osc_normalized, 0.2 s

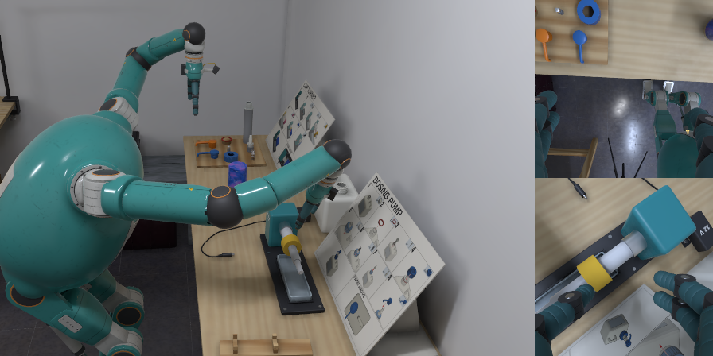R 595 -229 170, -17 34 -93, 56 81 19, 59, tips 0 -38 145, 12 38 146, -12 38 147. L 334 348 274, 0 0 -100, 0 -100 0, 126, tips 0 75 145, 12 -74 147, -12 -74 147. Base. Camera 246 -1450 938, 17 87 -46, 98 -17 6

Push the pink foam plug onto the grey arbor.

[0.050, 0.036, 0.049, -0.105, -0.097, 0.174, 0.06, 0.000, 0.000, 0.000, 0.000, 0.000, 0.000, 0.000, 0.000, 0.000, 0.000, 0.000, 0.000, 0.000, 0.000, 0.000, -1.00, 0.000, 0.000, 0.000, 0.000, 0.000, 0.000, 0.000, 0.000, 0.000, 0.000, 0.000, 0.000]
